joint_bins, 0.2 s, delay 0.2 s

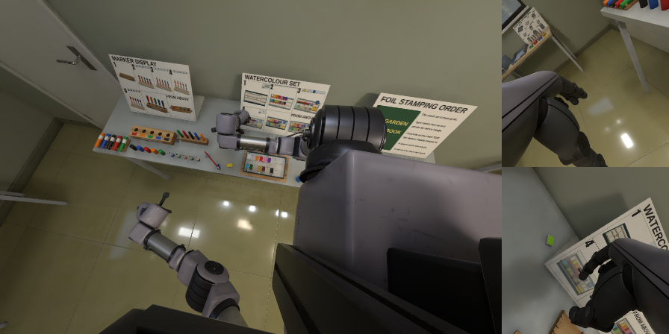R joints -9 22 104 -17 -106 74, 297 -493 146, -32 -4 -95, 14 -99 -1, 25, tips 15 19 124, 23 74 125, 5 43 75, -11 40 66, -27 37 59. L joints 34 -17 40 154 40 -160, 622 -23 60, 0 0 -100, -100 0 0, 96, tips 15 12 123, 26 -105 124, 5 -106 125, -16 -106 122, -40 -102 103. Torso joints 653. Base. Camera 170 -51 888, 6 -31 -95, -98 -19 0

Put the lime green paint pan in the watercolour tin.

143 138 98 132 152 113 66 128 128 128 128 128 128 128 128 128 128 128 128 128 128 128 128 128 128 128 128 128 255 128 128 128 128 128 128 128 128 128 128 128 128 128 128 128 128 128 128 128
